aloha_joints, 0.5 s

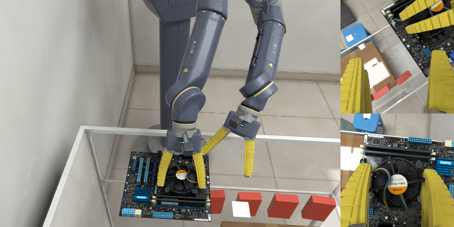R joints 106 -14 139 82 83 26 -48, 769 -409 33, 45 -28 -85, -53 -85 -1, 89. L joints 87 -15 -119 35 140 -38 167, 777 -269 41, 31 -59 -75, -86 -51 5, 110. Camera 1157 -669 747, -63 36 -69, 48 88 2
[1.527, -0.267, -2.071, 0.611, 2.447, -0.672, 2.919, 1.00, 1.850, -0.249, 2.426, 1.429, 1.447, 0.448, -0.831, 0.81]

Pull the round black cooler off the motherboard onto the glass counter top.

[1.523, -0.279, -2.109, 0.620, 2.408, -0.632, 2.924, 1.00, 1.858, -0.255, 2.414, 1.432, 1.418, 0.464, -0.810, 0.73]
